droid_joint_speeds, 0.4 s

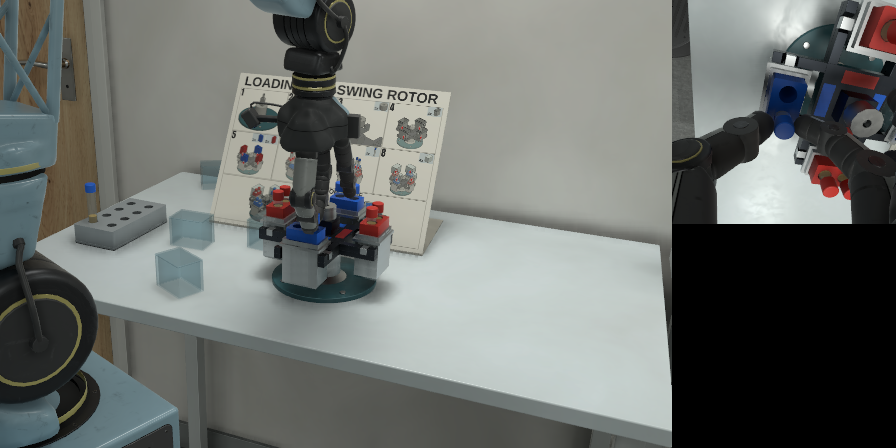R joints 3 2 6 125 2 50 -27, 529 29 144, 6 3 -100, 88 47 6, 16, tips 0 -21 175, 30 95 176, 0 19 178, -30 106 172. Torso joints 321. Base. Camera -213 -663 514, 70 61 -36, 67 -74 3

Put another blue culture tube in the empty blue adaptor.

[0.00, 0.00, 0.00, 0.00, 0.00, 0.00, 0.00, 0.85, 0.000, -0.008, 0.000, 0.000, 0.032, -0.017, 0.000, 0.007, 0.000, 0.000, 0.022, -0.015, 0.000, 0.000, 0.000, 0.000]
